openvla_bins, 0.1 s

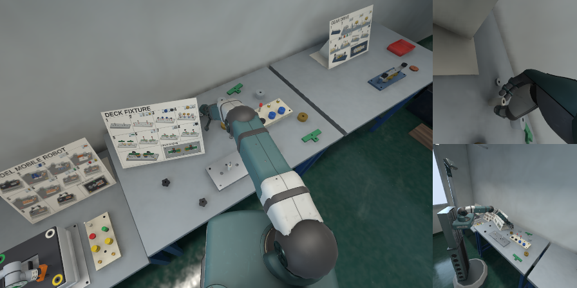R -38 -160 1170, 27 23 94, -70 -62 35, 22, tips 15 29 124, 23 67 125, 6 65 125. Base. Head 2 58. Camera 947, 0 -53 -85

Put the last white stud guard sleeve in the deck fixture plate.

128 128 128 128 128 128 41 128 129 128 128 128 128 128 127 128 128 128 128 128 128
